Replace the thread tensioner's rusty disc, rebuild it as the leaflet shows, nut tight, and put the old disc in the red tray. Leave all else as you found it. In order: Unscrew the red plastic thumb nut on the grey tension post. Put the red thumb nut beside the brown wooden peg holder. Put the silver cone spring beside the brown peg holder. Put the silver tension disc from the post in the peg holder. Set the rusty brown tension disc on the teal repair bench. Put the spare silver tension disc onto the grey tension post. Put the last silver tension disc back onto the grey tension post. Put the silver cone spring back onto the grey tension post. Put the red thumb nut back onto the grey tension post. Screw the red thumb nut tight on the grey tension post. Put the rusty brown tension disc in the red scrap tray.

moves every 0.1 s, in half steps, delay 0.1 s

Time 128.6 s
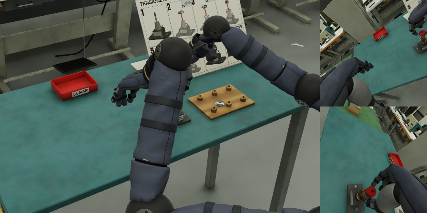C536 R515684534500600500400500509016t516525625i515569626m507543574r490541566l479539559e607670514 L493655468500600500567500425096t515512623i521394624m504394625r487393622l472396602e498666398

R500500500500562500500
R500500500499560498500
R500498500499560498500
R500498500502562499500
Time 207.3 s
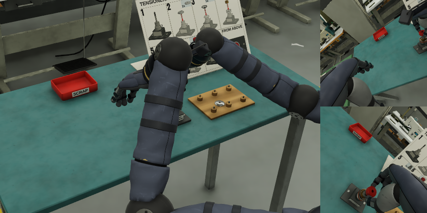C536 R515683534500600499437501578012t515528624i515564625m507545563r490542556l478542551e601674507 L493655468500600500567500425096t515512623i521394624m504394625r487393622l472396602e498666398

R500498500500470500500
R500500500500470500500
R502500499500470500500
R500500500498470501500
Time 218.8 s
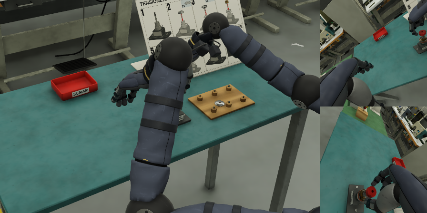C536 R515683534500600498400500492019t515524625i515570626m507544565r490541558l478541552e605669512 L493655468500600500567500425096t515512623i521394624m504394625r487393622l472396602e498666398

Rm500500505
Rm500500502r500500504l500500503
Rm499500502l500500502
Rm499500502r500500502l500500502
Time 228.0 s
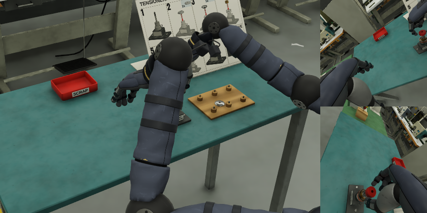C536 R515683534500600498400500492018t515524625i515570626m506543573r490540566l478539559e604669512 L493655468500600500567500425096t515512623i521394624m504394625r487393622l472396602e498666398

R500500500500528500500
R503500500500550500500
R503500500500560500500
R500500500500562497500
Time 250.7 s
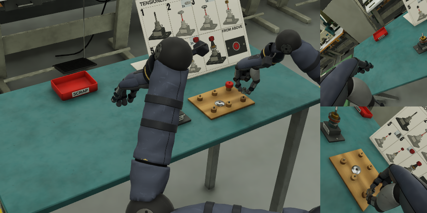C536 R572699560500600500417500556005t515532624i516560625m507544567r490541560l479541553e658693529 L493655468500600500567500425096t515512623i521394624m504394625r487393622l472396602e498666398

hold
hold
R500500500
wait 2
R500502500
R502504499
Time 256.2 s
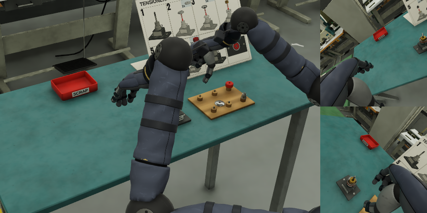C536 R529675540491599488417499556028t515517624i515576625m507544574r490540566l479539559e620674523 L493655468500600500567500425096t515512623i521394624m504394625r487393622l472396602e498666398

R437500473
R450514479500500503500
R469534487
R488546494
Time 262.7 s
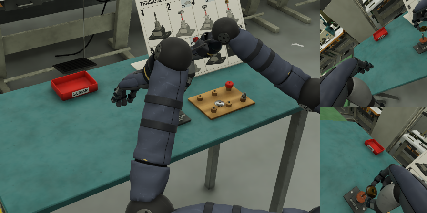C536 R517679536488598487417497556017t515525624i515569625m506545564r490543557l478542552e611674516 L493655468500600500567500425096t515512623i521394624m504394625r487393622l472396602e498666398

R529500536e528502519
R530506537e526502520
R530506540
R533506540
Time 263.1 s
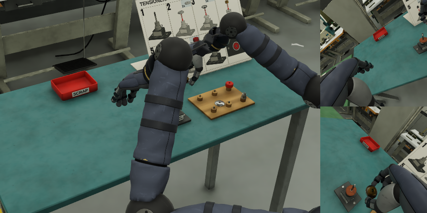C536 R524679544488598487417497556017t515525624i515569625m506545564r490543557l478542552e616674520 L493655468500600500567500425096t515512623i521394624m504394625r487393622l472396602e498666398

R534508539
R535508541
R534510542
R531520539
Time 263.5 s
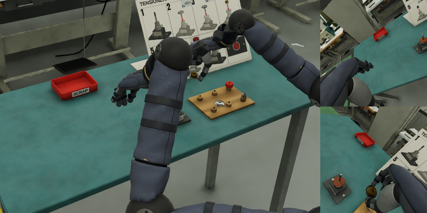C536 R531681553488598487417497556017t515525624i515569625m506545564r490543557l478542552e621676524 L493655468500600500567500425096t515512623i521394624m504394625r487393622l472396602e498666398

R528530534
R521536526
R515540516
R509542508
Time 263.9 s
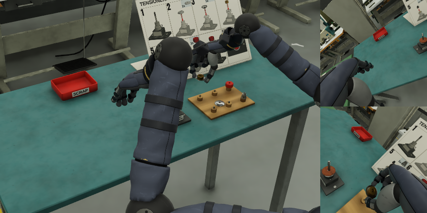C536 R537688559488598487417498556017t515525624i515569625m506545564r490543557l478542552e627679525 L493655468500600500567500425096t515512623i521394624m504394625r487393622l472396602e498666398

R505542503
R503538503
R501534502
R500528500
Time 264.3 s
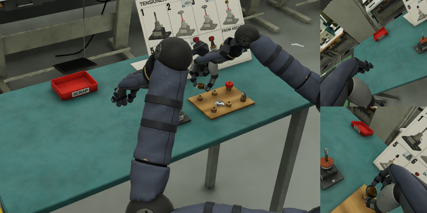C536 R538697560488598487417497556017t515525624i515569625m506545564r490543557l478542552e629685525 L493655468500600500567500425096t515512623i521394624m504394625r487393622l472396602e498666398

R500522497
R500514497
R502508499
hold
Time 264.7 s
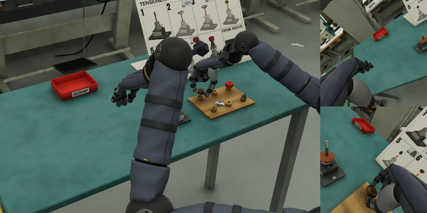C536 R538701560488598487417497556017t515525624i515569625m506545564r490543557l478542552e630688524 L493655468500600500567500425096t515512623i521394624m504394625r487393622l472396602e498666398

R500500500
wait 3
R500500500
hold
R500502500
R499504498
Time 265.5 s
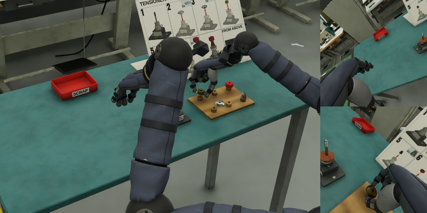C536 R538702560488598487417497556017t515525624i515569625m506545564r490543557l478542552e630688524 L493655468500600500567500425096t515512623i521394624m504394625r487393622l472396602e498666398

R499506498
R500506500
R500506500
R501506502
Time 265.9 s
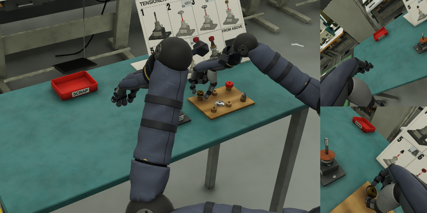C536 R538703560488598487417497556017t515525624i515569625m506545564r490543557l478542552e630689524 L493655468500600500567500425096t515512623i521394624m504394625r487393622l472396602e498666398

R500504500
R500504500
hold
hold
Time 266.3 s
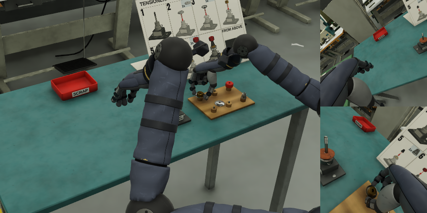C536 R537704560488598487417497556017t515525624i515569625m506545564r490543557l478542552e631689524 L493655468500600500567500425096t515512623i521394624m504394625r487393622l472396602e498666398

hold
R500500500t500503499i500497500
R500502500t500501500i500499500
Rt500498500i500501500
R502500499t500497500i500503500
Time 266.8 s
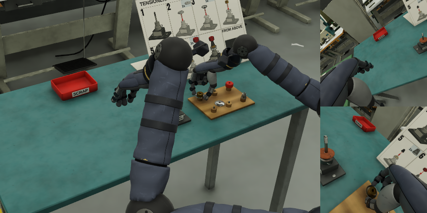C536 R537704560488598487417497556018t515525624i515570625m506545564r490543557l478542552e631690524 L493655468500600500567500425096t515512623i521394624m504394625r487393622l472396602e498666398

Rt500496500i500504500
Rt500495500i500505500m500499503r500500502l500500502
Rt500496500i500503500m500499506r500498504l501498503
Rt500497500i500502500m500499507r500500504l500499503
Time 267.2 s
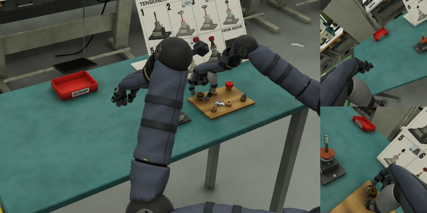C536 R538704560488598487417497556024t515520624i515574625m506544565r490543558l478542553e631690524 L493655468500600500567500425096t515512623i521394624m504394625r487393622l472396602e498666398

R500500500m500500506r500498505l501498503
Rm500500504r500499505l501498503
Rl501499503
hold
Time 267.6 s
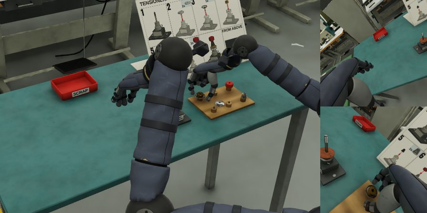C536 R538704560488598487417497556027t515518624i515576625m506543573r490540564l479539557e631690524 L493655468500600500567500425096t515512623i521394624m504394625r487393622l472396602e498666398

Rm500500501
Rl500500501
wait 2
Lm500501500
Li498500500m500515500r500508501l500501501
Li496500500m500547485r500538496l502520507
Li495500500m501554465r502562471l505552498
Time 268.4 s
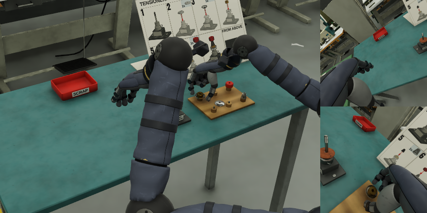C536 R538704560488598487417497556027t515518624i515576625m506543574r490540566l479539560e631690524 L493655468500600500567500425096t515512623i521394624m504398625r487395622l472396602e498666398

Lm502540454r502552451l507562471
Li498500500m502516466r503525452l505539452
Ll502512464
Lm501501494l500499484
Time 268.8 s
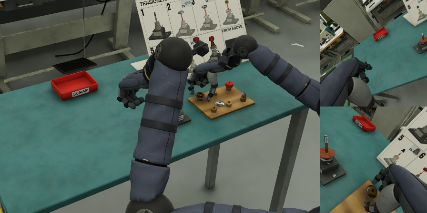C536 R538704560488598487417497556027t515518624i515576625m506543574r490540566l479539560e631690524 L493655468500600500567500425072t515512623i516396624m506455580r490460576l479462577e498666398

hold
L501500502t500492501i500508501r500499499l500500497
R500498500 L503500503t500488501i500511501e498492494
R500496500 L503502510t500486501i500512501e498488494
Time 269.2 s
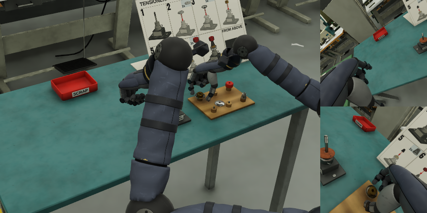C536 R538704560488598487417497556027t515518624i515576625m506543574r490540566l479539560e631690524 L493655468500600500567500425069t515510624i515397625m507456574r490460567l478461561e498666398

R500494500 L505504516502500499500t500487500i500513500e500494500
R500492500 L510506525503500497500t500487500i500514500e501494504
R503492500 L511506532t500487500i500512500e501486507
R503488500 L512508537503500497500t500495500i500504500e501482507
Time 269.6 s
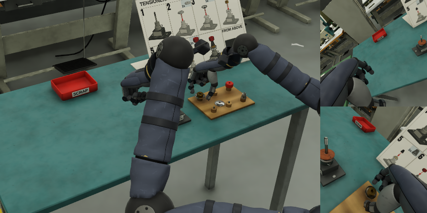C536 R537703560488598487417497556027t515518624i515576625m506543574r490540566l479539560e631689524 L495656472501600501566500425042t515492624i515415625m507456574r490460566l478461560e498664398

R500484500 L513510541t501484498i501515498m500500498r500500498l501499498e501480507
R500482500500498500500 L516512546503500497500t500498500i500503500m499500500r500501500l501500500e502478512
R502484499502492499500e498492501 L517514550505500496500t500501500e504480517
R502480499503484500500e501482507 L520514556505500496500t499504501r500500501l500500501e507488528
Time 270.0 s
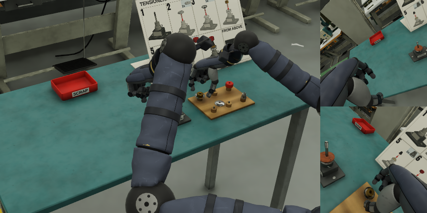C536 R538700560488598487417497556027t515518624i515576625m506543574r490540566l479539560e630688524 L498658481503600502567500425022t516479624i516428624m506456573r490460565l479461559e498660400

R502480499503476500500 L519512559505500496500m500500501
R503478500504472499500 L519512562505500496500
R505480496506468498500 L519514565505500496500
R509480495504466499500 L521514565505500496500
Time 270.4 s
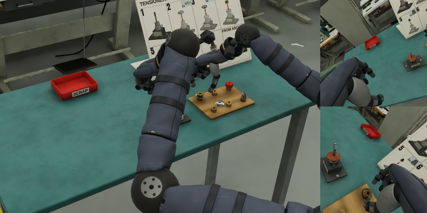C536 R538696560491599488409497541027t515518624i515576625m506543574r490540566l479539560e630683526 L502661494506600505566500425028t515483625i515424625m506456574r490460566l479461560e501659408

R513484494504466499500 L523514564505500496500
R518488493506468501500 L523514566505500496500
R519492495506468501500 L521514568506500495500
R521498494506466498500 L521512565506500495500
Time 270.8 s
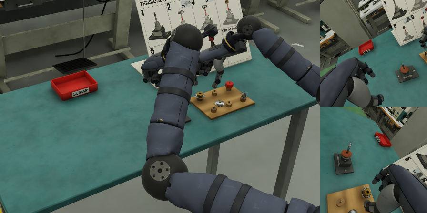C536 R541692559494599490402496517027t515518624i515576625m506543574r490540566l479539560e630680527 L507664509509599508566500425028t515483625i515423625m506456574r490460566l479461560e506659419

R519498492506466498500 L520512563505500496500
R519500492504468499500 L519514562504500499500
R519500492504470499500 L519518562
R518500493504470499500 L518526555
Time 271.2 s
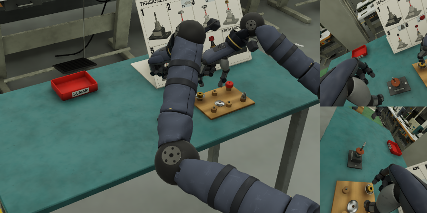C536 R545692557497600494400496491027t515518624i515576625m506543574r490540566l479539560e630679527 L511667523512599511566500425028t515483625i515423625m506456574r490460566l479461560e513659429

R516498495504472499500 L515538541502498499500
R515498493503474497500 L510546525e509516511
R515500493503474497500 L506550513
R515500493504478499500 L501548504
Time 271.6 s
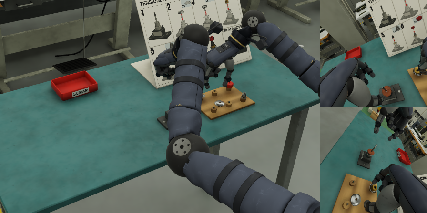C536 R549692556499600497405498470027t515518624i515576625m506543574r490540566l479539560e630677528 L515675533513599512567500426028t515483625i515423625m506456574r490460566l479461560e518661435

R512500496503480500500 L500544503
R510502497502484499500 L500534503
R507500497502486499500 L501528502
R507500497502490499500 L502520499
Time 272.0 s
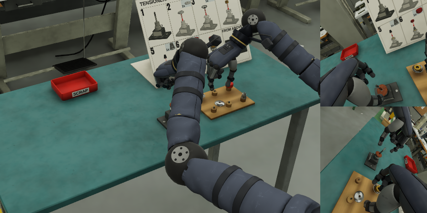C536 R552692555500600499410499456027t515518624i515576625m506543574r490540566l479539560e630676528 L515685534513598512567501426028t515483625i515423625m506456574r490460566l479461560e517666434

R505498496502494499500 L500514497
R502500499500496500500 L499506498
hold
L500500500
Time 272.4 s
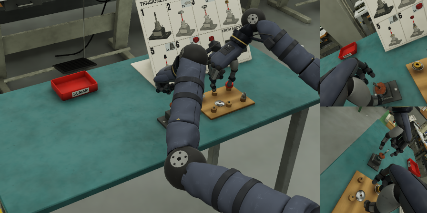C536 R553692555500600500413500450027t515518624i515576625m506543574r490540566l479539560e630676528 L515688533513598512567501426028t515483625i515423625m506456574r490460566l479461560e517668433

hold
hold
L500504500t500497500i499502500
L500510500t500491499i500507499m500500498r500500499l500500499
L500518500t500497500i500502500m501500500r499500500l501500500
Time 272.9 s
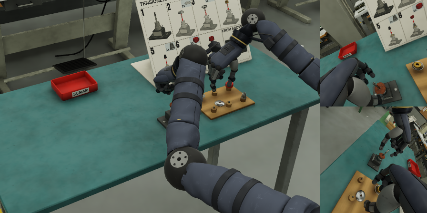C536 R553692555500600500413500450027t515518624i515576625m506543574r490540566l479539560e630676528 L515689534513598512567501426026t515482625i515424625m506456574r490460566l479461560e517669433

L500522500t500501500l501500500
L500524500m500500501l500500501
L499522498
L499518498r501500500
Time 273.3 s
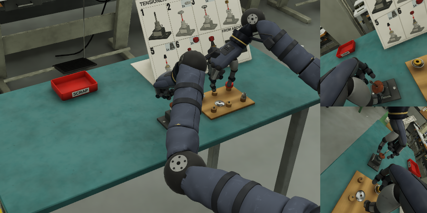C536 R553692555500600500413500450027t515518624i515576625m506543574r490540566l479539560e630676528 L515693534513598512567500426024t515480625i515426625m506456574r489460566l479461560e517671433

L500512500
L500506500
hold
hold
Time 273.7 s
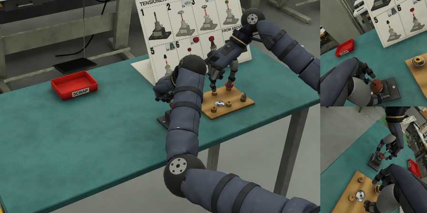C536 R553693555500600500413500450027t515518624i515576625m506543574r490540566l479539560e630676528 L515696534513598512567501426025t515481624i515426625m506456574r490460566l479461560e517673432

hold
Lt500494500i499504500
hold
Lt500495500i500505500
Lt500500499i500505500
L500500500t500501500i500505500
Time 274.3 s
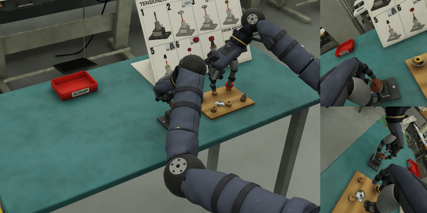C536 R553693555500600500413500450027t515518624i515576625m506543574r490540566l479539560e630676528 L515696534513598512567501426018t515476625i515429625m506456574r491460566l479461560e517673432

Lt500497500i500502500l500500499
Lt501491499i501505499m500500498r500500498l500500498
R502498499 Lt501490498m500500497r500500497l501500497
Lt501490498i501508498m500500497
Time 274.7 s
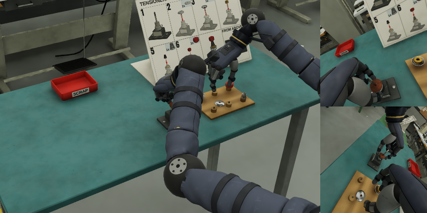C536 R553693555500600500413500450027t515518624i515576625m506543574r490540566l479539560e630676528 L515696534513598512567501426017t515476625i515431626m506456574r491460566l479461559e517673432

Lm500500497r500500497l501499497
Lm500500497r500500497
Lm500500497l500500498
R500500500 Lm500500497r499500497l500500498
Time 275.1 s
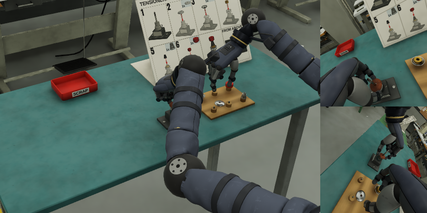C536 R553692555500600500413500450027t515518624i515576625m506543574r490540566l479539560e630676528 L515696534513598512567501426016t515475624i515432625m506456569r491460562l479460556e517673432

hold
Lm500500497r500499498l500499498
hold
hold
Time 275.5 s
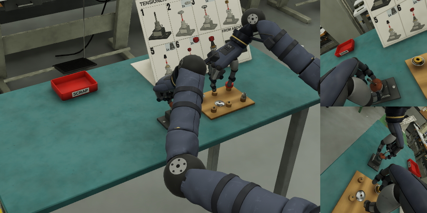C536 R553692555500600500413500450027t515518624i515576625m506543574r490540566l479539560e630676528 L515696534513598512567501426016t515475624i515432625m506456565r490460559l479460553e517673432

Rt500499500i500502500 Lt500492498m500499499r499499499l500499499
Rt500493501i500509501
Rt500482501i500519501
Rt500476500i500524499
Rt500478498i500519498
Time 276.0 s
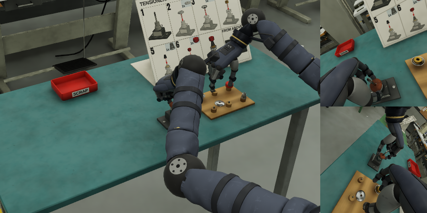C536 R553692555500600500413500450040t515510625i515586626m506543574r490540566l479539560e630676528 L515696534513598512567501426017t515475624i515432625m506455564r490458558l478458552e517673432

hold
Ri500503499
hold
Ri500502499
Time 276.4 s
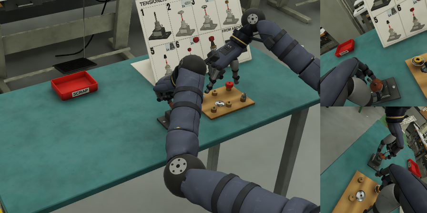C536 R553692555500600500413500450070t515488623i515604624m506543574r490540566l479539560e630676528 L515696534513598512567501426017t515475624i515432625m506455564r490458558l478458552e517673432

hold
hold
hold
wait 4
Rt500508501i500497500 L500498500
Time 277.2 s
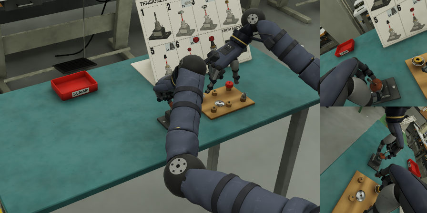C536 R553692555500600500413500450070t515488623i515601625m506543574r490540566l479539560e630676528 L515696534513598512567501426017t515475624i515432625m506455564r490458558l478458552e517673432

R500500500t500515501i500489500 L502494499
Rt500515499 L502490499
Rt500512494i500494498 L499488498
R500502500t501512486i500491487 L499486498
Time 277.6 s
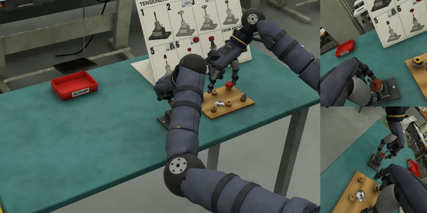C536 R553692555500600500413500450050t515502624i515591626m506543574r490540566l479539560e630676528 L515695533513598512567501426017t515475624i515432625m506455564r490458558l478458552e517673432

Rt501510485i501488483 L502482499
R500502500t500504491i501490485 L502476499
R499502498t500504495i500498493 L500472500
R500504497t499500500i499502501 L500468500
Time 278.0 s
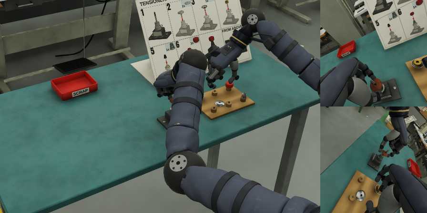C536 R553693555500600500413500450031t516515609i516577609m506543574r490540566l479539560e630676528 L515691533513598512567501426017t515475624i515432625m506455564r490458558l478458552e517671433

R502504499t500504498i500498499m500500498r500500499l500501499 L501468502
R500504500t499498501i500499499m500501500r500500501l501500500 L501466502
R500504500t500501501i501497498m500500499r500500499l501500499 L500462500e501472504
R502504499t500501499i500499500m500500501r500500501l500500501 L499460498e500468503
